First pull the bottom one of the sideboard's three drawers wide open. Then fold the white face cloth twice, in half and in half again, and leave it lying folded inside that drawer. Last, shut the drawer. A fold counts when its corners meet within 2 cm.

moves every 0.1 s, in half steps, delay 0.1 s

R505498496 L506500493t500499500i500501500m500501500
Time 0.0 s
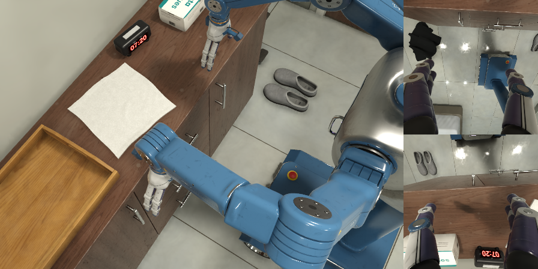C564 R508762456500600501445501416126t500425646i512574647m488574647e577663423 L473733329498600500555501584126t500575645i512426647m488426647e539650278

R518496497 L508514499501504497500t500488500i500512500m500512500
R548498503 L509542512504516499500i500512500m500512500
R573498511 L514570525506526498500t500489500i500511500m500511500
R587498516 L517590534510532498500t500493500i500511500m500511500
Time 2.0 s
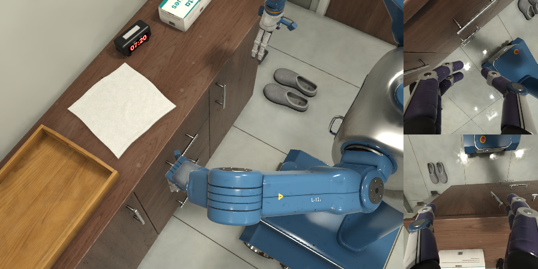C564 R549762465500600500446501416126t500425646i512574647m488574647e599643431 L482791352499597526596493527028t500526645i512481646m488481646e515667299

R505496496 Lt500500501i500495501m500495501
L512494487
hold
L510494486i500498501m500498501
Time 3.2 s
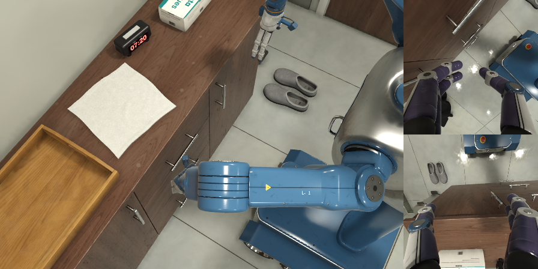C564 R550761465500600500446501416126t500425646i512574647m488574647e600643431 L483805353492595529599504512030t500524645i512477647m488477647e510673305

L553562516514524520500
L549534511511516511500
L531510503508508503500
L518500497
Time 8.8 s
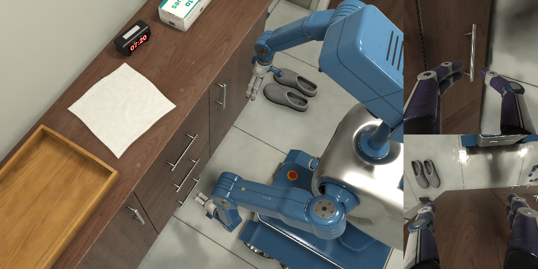C564 R550824465500600500446501416126t500425646i512574647m488574647e599706431 L488926377447564556555576465029t500524645i512478647m488478647e518806347

L468556544501500497500t500495499i500504499m500504499
L472544539t500500501i500499500m500499500
L478532532i500499500m500499500
L482526526
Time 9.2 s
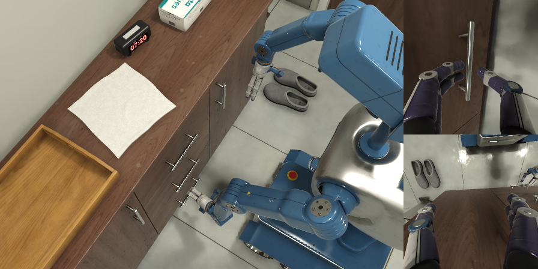C564 R550824465500600500446501416126t500425646i512574647m488574647e599706431 L480938387449564557556575465024t500521645i512480646m488480646e526819346

L484520521
L493506511
hold
hold
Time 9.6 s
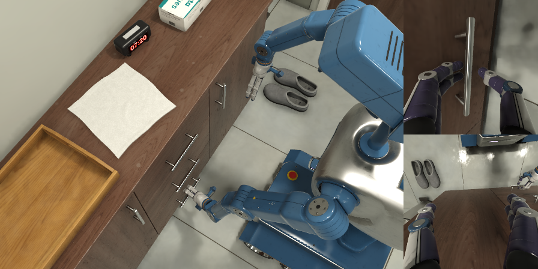C564 R550824465500600500446501416126t500425646i512574647m488574647e599706431 L477942390448564556556575465026t500522646i512479646m488479646e533828344

hold
Lt500494499i500504500m500504500
hold
Lt500494499i500504500m500504500
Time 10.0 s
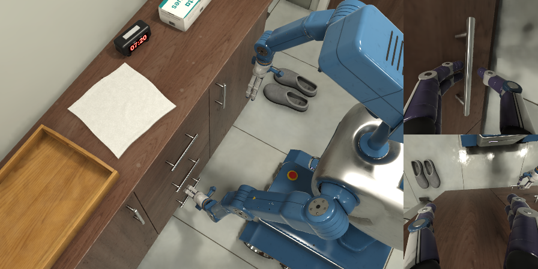C564 R550824465500600500446501416126t500425646i512574647m488574647e599706431 L477942390448564556556575465022t500520646i512480646m488480646e533828344

Lt500495500i500504500m500504500
Li500504500m500504500
Lt500496500i500504500m500504500
Lt500496500i500504500m500504500
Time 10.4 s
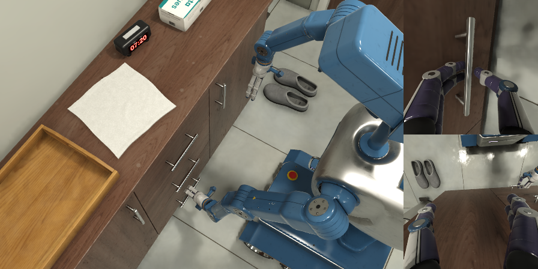C564 R550824465500600500446501416126t500425646i512574647m488574647e599706431 L477942390448564556556575465012t500514645i512485646m488485646e533828344

Lt500496500i500504500m500504500
Lt500496500i500500501m500504500
Lt500496500i500499500m500504500
Lt500496500m500505500
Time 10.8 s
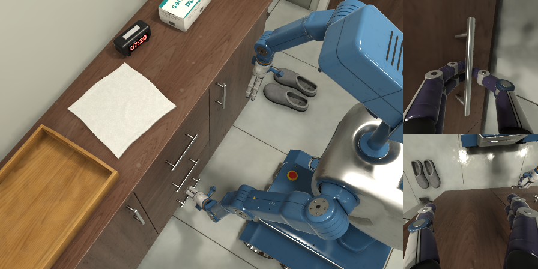C564 R550824465500600500446501416126t500425646i512574647m488574647e599706431 L477942390448564556556575465004t500509645i512487647m488490646e533828344

Lt500497500m500505500
Lm500505500
Lt500493496i500508497m500506497
Lt500485492i500514495m500511494
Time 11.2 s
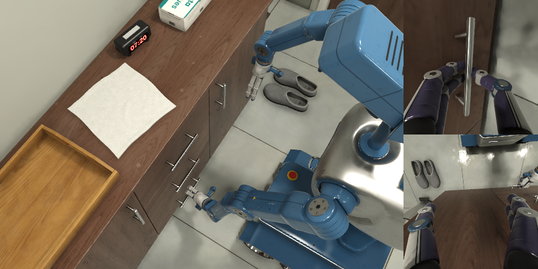C564 R550825465500600500446501416126t500425646i512574647m488574647e599706431 L477942390448564556556575465000t500506645i512486647m488493647e533828344

Lt500487492i500512495m500510494
Lt500486492i500512495m500511494
L509490495t500483490i500514494m500513493
L519490488498500494500t500482489i500515493m500515493
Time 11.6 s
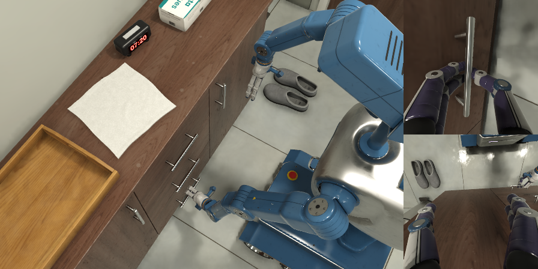C564 R550825465500600500446501416126t500425646i512574647m488574647e599706431 L477943391448565556556575465000t500503644i512490646m488495645e534828343

L533490479494500489500t500481488i500516492m500515492
L548488469491500486500t500480488i500517492m500516492
L556488462490500485500t500481488
L562490459489500483500
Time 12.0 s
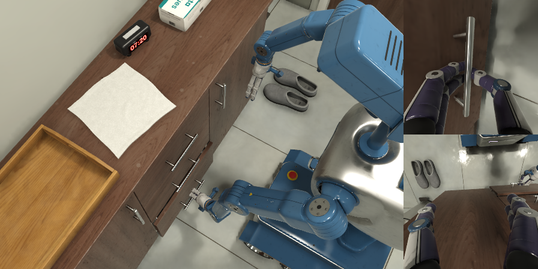C564 R550825465501600500446501416126t500425646i512574647m488574647e599706431 L483943387454571553562569461000t500503643i512490646m488495645e529823346

L563490459486500480500
L565490456485502478500
L560490460488502479500
L553490465489500483500
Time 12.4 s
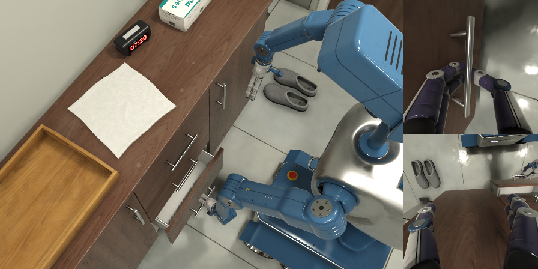C564 R550825465501600500446501416126t500425646i512574647m488574647e599706431 L495943379465582546571555455000t500502643i512491645m488496645e524814349

L547490467491500486500
L539488474493500488500
L531490480494500489500
L518490487t500481488i500516492m500515492
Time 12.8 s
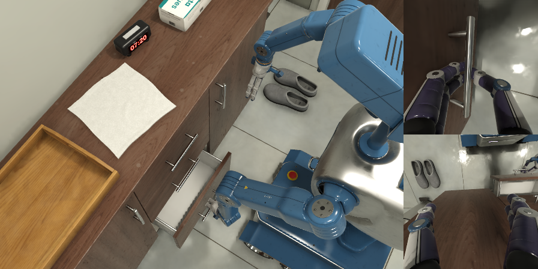C564 R550825465501600500446501416126t500425646i512574647m488574647e599706431 L503943374474588540576545453000t500502643i512491645m488496645e522810350

L512488491
Li500517492m500516492
hold
L502494499
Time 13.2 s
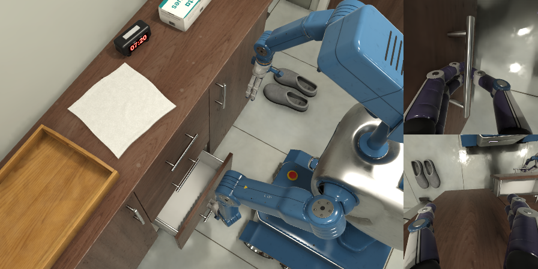C564 R550825465501600500446501416126t500425646i512574647m488574647e599706431 L504943373475588540576543452000t500502643i512491645m488496645e521810350

hold
Lt500482489
hold
L502496499
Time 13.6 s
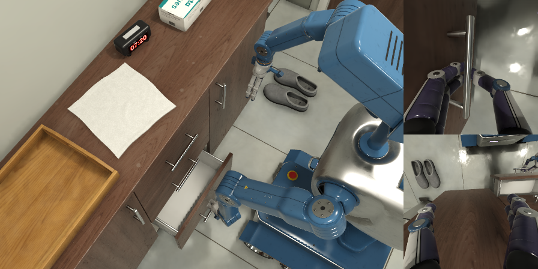C564 R550825465500600500446501416126t500425646i512574647m488574647e599706431 L504943373475588539576543452000t500501643i512493645m488497645e522810350

hold
Lt500482488
L502494499500500500500
Lt500484489m500514493
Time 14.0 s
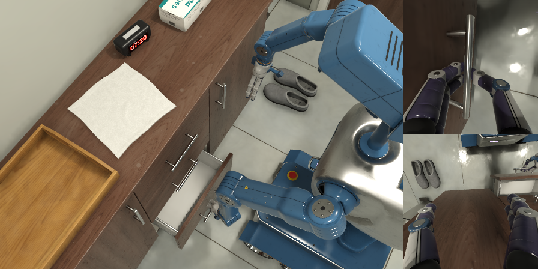C564 R550825465500600500446501416126t500425646i512574647m488574647e599706431 L504944373475588539576543452000t500500643i512494645m488497645e522810350

Lt500493495i500507497m500506497
Lt500502499i500499500m500498500
Lt500504499i500497500m500496500
L504494499t500505499i500495500m500494500
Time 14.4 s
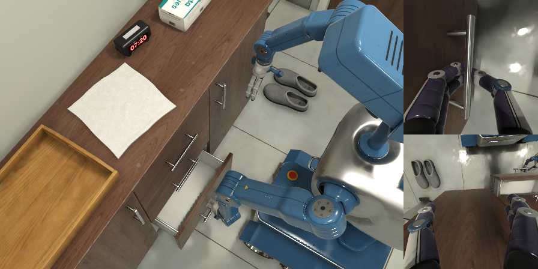C564 R550825465500600500446501416126t500425646i512574647m488574647e599706431 L504944373475588539576543452000t500503643i512493645m488495645e522810350

Lt500514501i500487500m500487501
Lt500519503i500480501m500483502
Li500485501
Lt500509502i500495501
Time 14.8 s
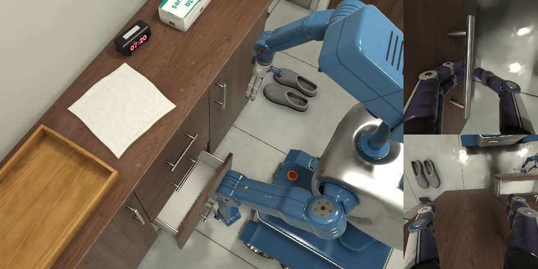C564 R550825465500600500446501416126t500425646i512574647m488574647e599706431 L504943373475588539576543452021t500518644i512478646m488482646e522810350

Lt500504501i500500501
hold
Lm500497500
hold
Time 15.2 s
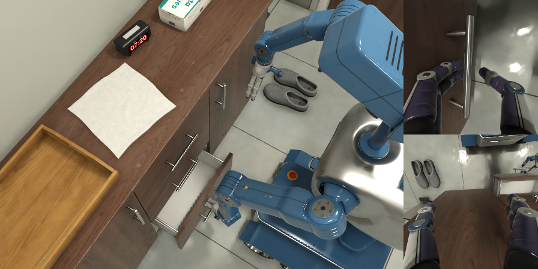C564 R550825465500600500446501416126t500425646i512574647m488574647e599706431 L504943373475588539576543452029t500524645i512477647m488479646e522810350

L503490497
L508482493
L511474489m500496501
L515468484m500498500
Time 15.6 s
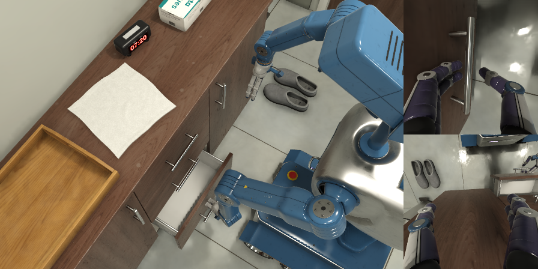C564 R550825465500600500446501416126t500425646i512574647m488574647e599706431 L505941372475588539576543452030t500524645i512477647m488477646e521808350

L514458482m500501500
L515448484
L514434491
L509414496
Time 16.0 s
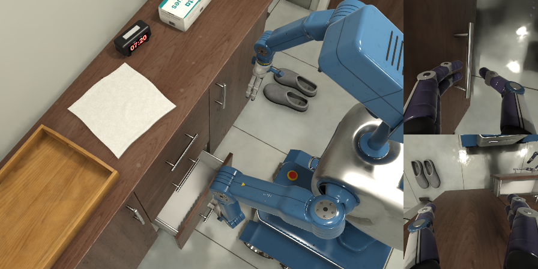C564 R550825465500600500446501416126t500425646i512574647m488574647e599706431 L508931369475588539576543452030t500524645i512477647m488477647e517800351

L507404502
L508400503
L502406506
L495410510499500498500
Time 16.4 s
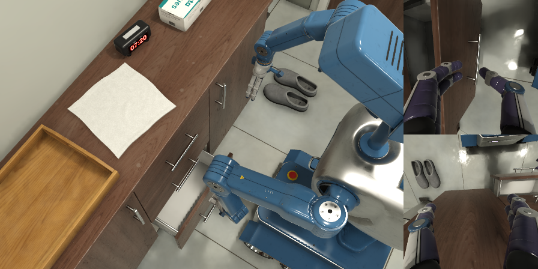C564 R550825465500600500446501416126t500425646i512574647m488574647e599706431 L509911369475588539576543452030t500524645i512477647m488477647e512782352

L479436519498500494500
L458472531494502489500
L451494534493502488500
L457500527494500489500
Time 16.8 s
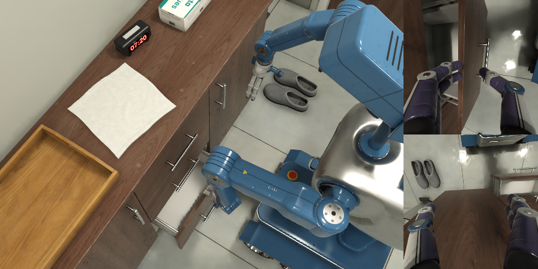C564 R550825465500600500446501416126t500425646i512574647m488574647e599706431 L502901374480591537578538450030t500524645i512477647m488477647e512767353

L472498517496500495500
L489496506
hold
hold
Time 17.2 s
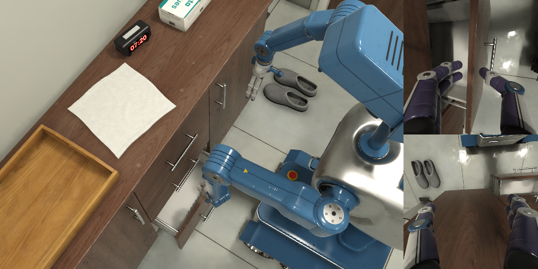C564 R550825465500600500446501416126t500425646i512574647m488574647e599706431 L497901377483592534579534449030t500524645i512477647m488477647e512765353

L504500500t500501500i500499500m500498500
L501510502t500506500i500494500m500494500
L498518505
L498522505
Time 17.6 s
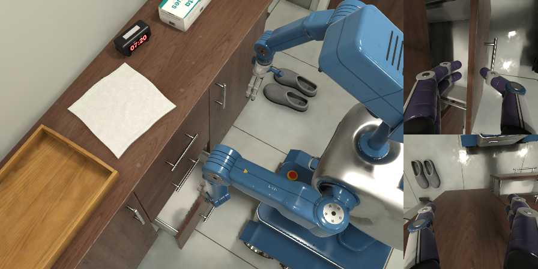C564 R550825465500600500446501416126t500425646i512574647m488574647e599706431 L497902378483592534579534449036t500527645i512474647m488474647e512766353

L498524505
L497526503
L499526503
L499526503
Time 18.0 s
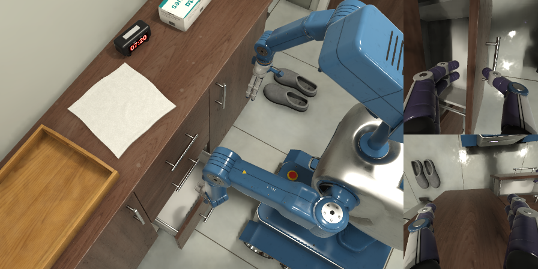C564 R550825465500600500446501416126t500425646i512574647m488574647e599706431 L495908379483592534579534449042t500530645i512471647m488471647e512772354

L501526502
L501526502
L501524502
L502514499
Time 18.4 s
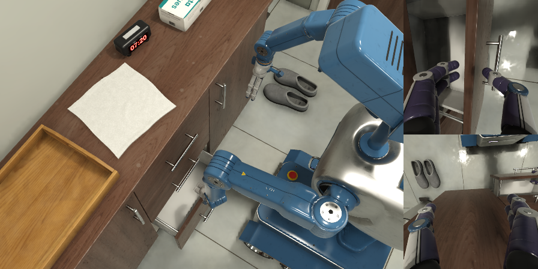C564 R550825465500600500446501416126t500425646i512574647m488574647e599706431 L494915380483592534579534449042t500530645i512471647m488471647e513778355

hold
L504498499
hold
Lt500495500i500505500m500505500
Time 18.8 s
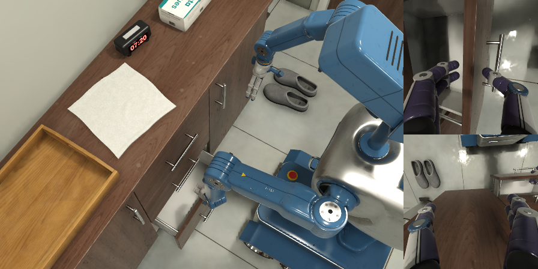C564 R550825465500600500446501416126t500425646i512574647m488574647e599706431 L494916380483592534579534449042t500530645i512471647m488471647e513781354

hold
Lt500495500i500505500m500505500
Lt500495500i500505500m500505500
Lt500495500i500505500m500505500
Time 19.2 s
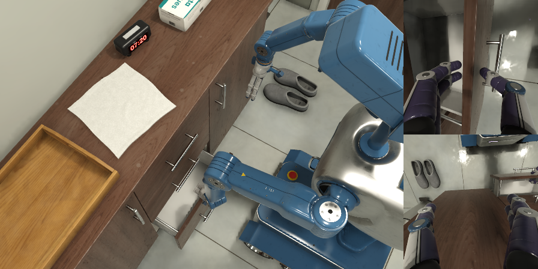C564 R550825465500600500446501416126t500425646i512574647m488574647e599706431 L494916380483592534579534449032t500525645i512476647m488476647e513781354

Lt500495500i500505500m500505500
Lt500496500i500505500m500505500
Lt500501500i500505500m500505500
Lt500501500i500505500m500505500
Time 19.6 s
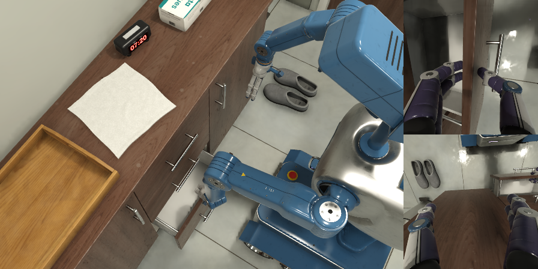C564 R550825465500600500446501416126t500425646i512574647m488574647e599706431 L494916380483592534579534449021t500521646i512482647m488483647e513781354

Li500505500m500505500
Li500505500m500505500
Li500506500m500505500
Li500501500m500505500
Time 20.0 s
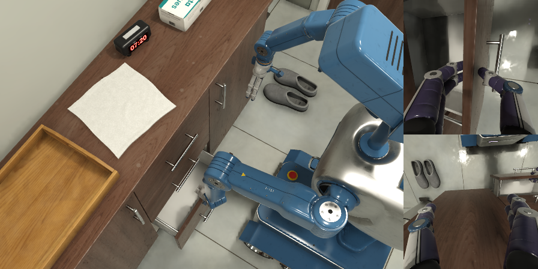C564 R550825465500600500446501416126t500425646i512574647m488574647e599706431 L494916380483592534579534449018t500522646i512486647m488488647e513781354

Lt500498500i500502499m500501500
Lt500493498i500505498m500504498
Lt500488496i500509496m500507496
Lt500486495i500512495m500510495
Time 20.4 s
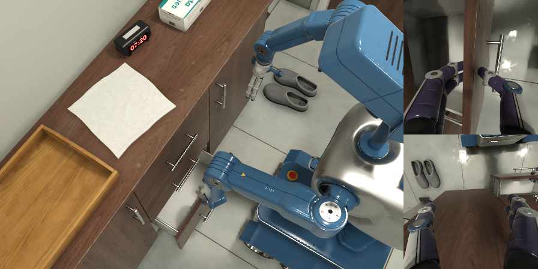C564 R550825465500600500446501416126t500425646i512574647m488574647e599706431 L494916380483592534579534449016t500521645i512487647m488489647e513781354

Lt500488496
Lt500488496m500510496
hold
L506496498
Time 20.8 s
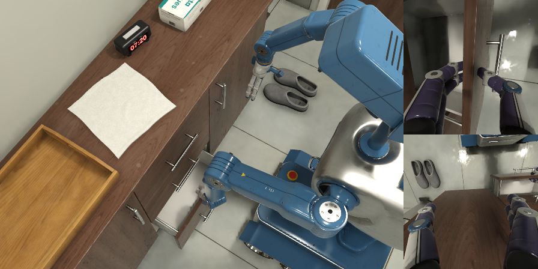C564 R550825465500600500446501416126t500425646i512574647m488574647e599706431 L494916380483592534579534449014t500520645i512488647m488489646e513781354

L514496492499500498500
L523496487499500496500
L537496479498500494500
L549498471495500493500t500492497i500516494m500514494
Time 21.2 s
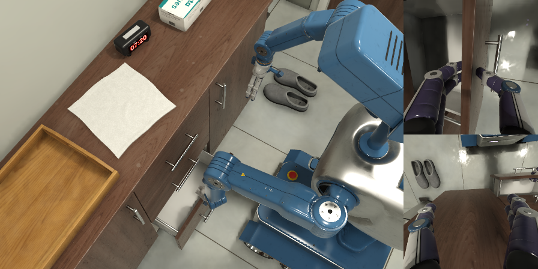C564 R550825465500600500446501416126t500425646i512574647m488574647e599706431 L495916379484593534580532449014t500517644i512485648m488486647e513780354

L557498465495500493500i500517493m500516493
L560498462495500491500
L566498460494502489500
L566498460494500489500
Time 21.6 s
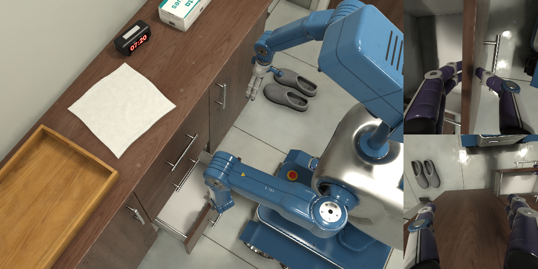C564 R550825465500600500446501416126t500425646i512574647m488574647e599706431 L505916373489594531581527449013t500517644i512485648m488487647e513779354

L567500457492500490500
L567500457492502490500
L566500460494502489500
L560500462494500489500
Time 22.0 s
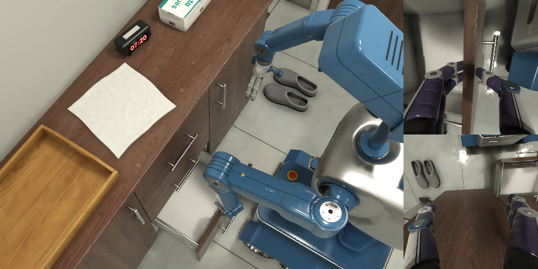C564 R550825465500600500446501416126t500425646i512574647m488574647e599706431 L517916365494596527583520447013t500517645i512486647m488487647e512779354

L552500467495500491500
L547500471495500493500
L538500477497500493500
L531500480
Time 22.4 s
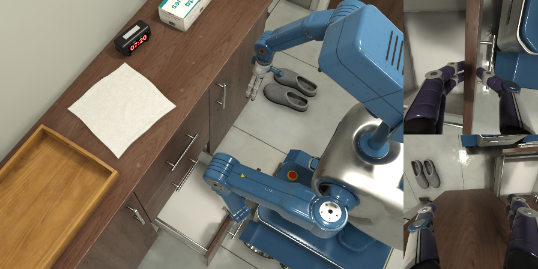C564 R550825465500600500446501416126t500425646i512574647m488574647e599706431 L525916360498597524584515447013t500517645i512487647m488488647e512780353

L521500488i500513495m500514495
hold
L512500493
hold
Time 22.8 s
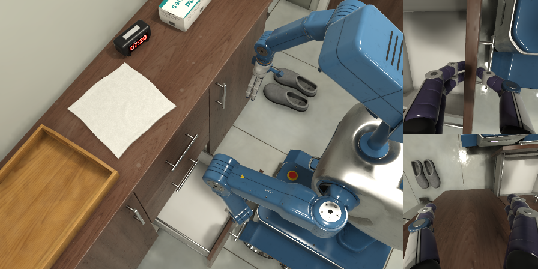C564 R550825465500600500446501416126t500425646i512574647m488574647e599706431 L527916359499597524584514447013t500518645i512487647m488488647e512780353

L502498499500500500500
hold
hold
hold
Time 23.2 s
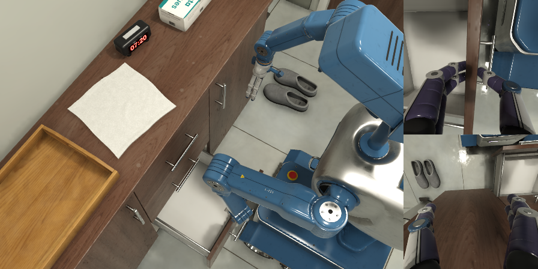C564 R550825465500600500446501416126t500425646i512574647m488574647e599706431 L527916359499597524584514447013t500519645i512489646m488489646e512780353

L502498499500500500500
hold
Lt500489496i500510496m500511495
hold
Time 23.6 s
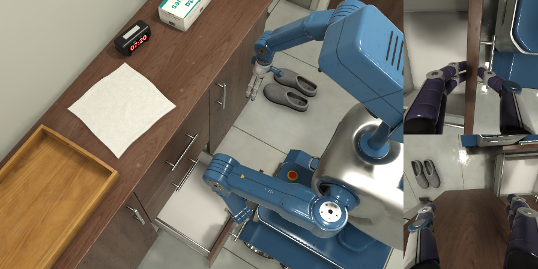C564 R550825465500600500446501416126t500425646i512574647m488574647e599706431 L527916359499597524584514447013t500520645i512489646m488490646e512780353

Lt500489496m500510496
Lt500495498i500505498m500505498
Lt500501500i500499500m500499500
Lt500502500i500498500m500498500
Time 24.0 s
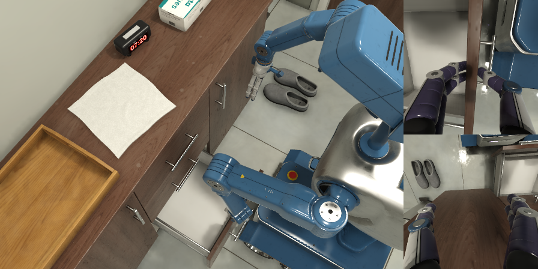C564 R550825465500600500446501416126t500425646i512574647m488574647e599706431 L527916359499597524584514447014t500520645i512489646m488489646e512780353

Lt500504500i500496500m500496500
Lt500512500i500485500m500484500
Li500485500m500484500
Lt500504500m500488500
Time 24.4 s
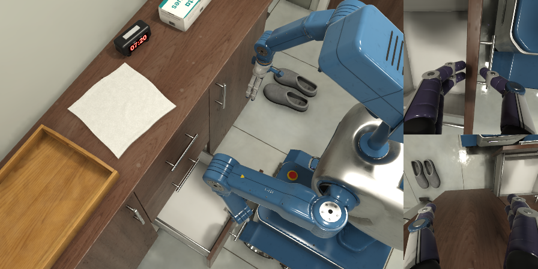C564 R550825465500600500446501416126t500425646i512574647m488574647e599706431 L527916359499597524584514447031t500528645i512480647m488480647e512780353

Li500495500
L505496496
L512496493499500498500
L514488492
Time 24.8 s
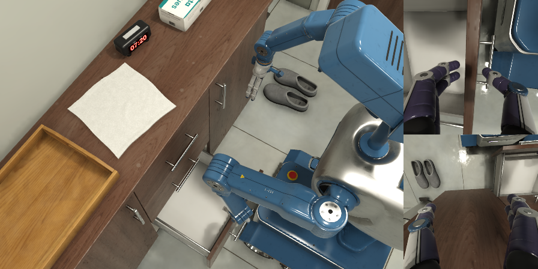C564 R550825465500600500446501416126t500425646i512574647m488574647e599706431 L528916358500597524584513447040t500530645i512472647m488472647e512780353

L507476497499500498500
L502478499
hold
hold
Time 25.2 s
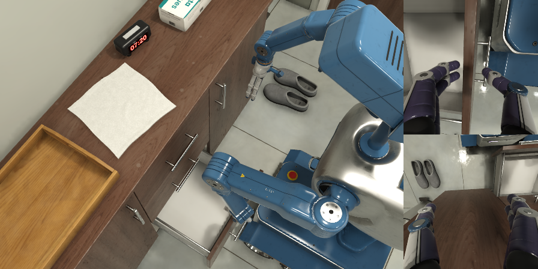C564 R550825465500600500446501416126t500425646i512574647m488574647e599706431 L528912358501597523584512447040t500530645i512472647m488472647e512777352

hold
R501494497 L502494499
R501484497e480508516 L502484499e504492505
R501470497e479492517 L504470499e504478505
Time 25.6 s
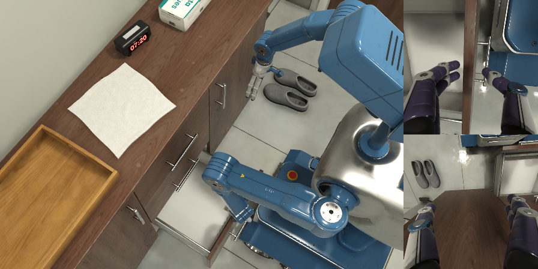C564 R550824465500600500446501416126t500425646i512574647m488574647e599706431 L528912358501597523584512447040t500530645i512472647m488472647e511777352

R502460499e479480519 L504460499e504468505
R504450499e482476515 L504450499e501458504
R503448497e484476515 L502448499e501456504
R501448497e482476515 L502450499e501456504
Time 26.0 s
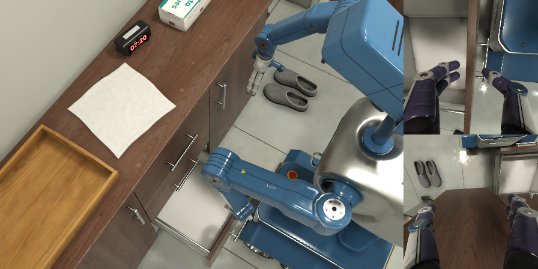C564 R550815465500600500446501416126t500425646i512574647m488574647e600698431 L529902358501597523584512447040t500530645i512472647m488472647e511769352

R501454497e479478517 L502454499e501462504
R502458499e479480519 L502456499e501464504
R504458499e479482519 L504458499e501466504
R502458499e477482519 L504460499e503468503
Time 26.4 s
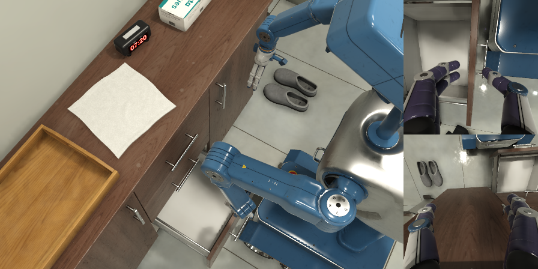C564 R550805465500600500446501416126t500425646i512574647m488574647e600689431 L528893358501597523584512447040t500530645i512472647m488472647e511759352

R503460497e475482518 L504462499e503468503
R501458497e477480517 L502458499e501466504
R501456497e477480517 L502456499e501462504
R503458497e477482519 L504458499e501464504
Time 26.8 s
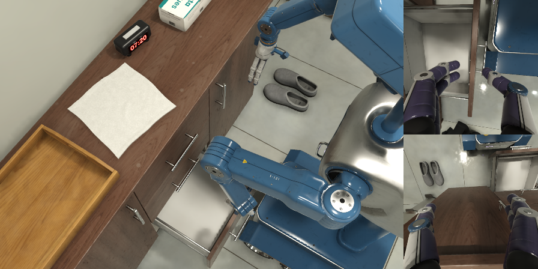C564 R550796465500600500446501416126t500425646i512574647m488574647e600680431 L528884358501597523584512447040t500530645i512472647m488472647e511750352

R503458497e477480519 L504458499e501464504
R502462499e474484521 L504462499e503470503
R502472499e472490523 L502472499e504478505
R501484497e474504521 L502484499
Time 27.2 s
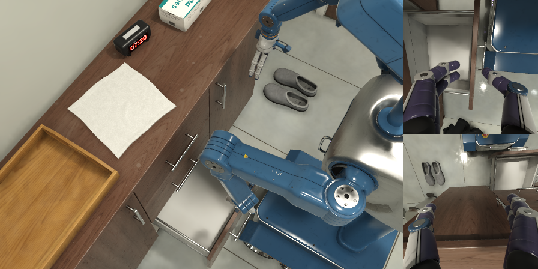C564 R550788465500600501446501416126t500425646i512574647m488574647e600671431 L529875358501597523584512447040t500530645i512472647m488472647e511741352

hold
hold
hold
hold
hold
